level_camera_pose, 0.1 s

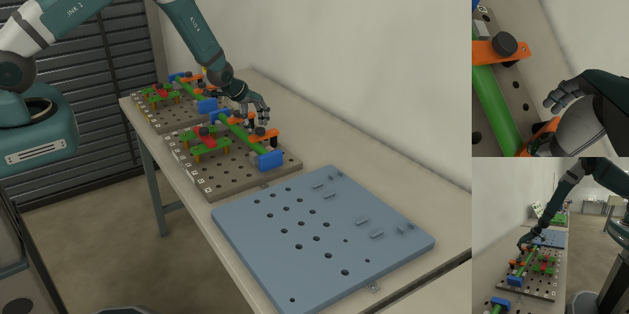R 33 575 1068, 17 98 -14, 65 -1 76, 50, tips 15 14 124, 24 79 126, 7 79 125. Base. Camera 1529, -3 54 84, 100 6 0
R508644517517598486565499576050t500500500i500500500m500500500 B500500500

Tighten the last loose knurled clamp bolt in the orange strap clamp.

R508644514523596483560499580050i500501500
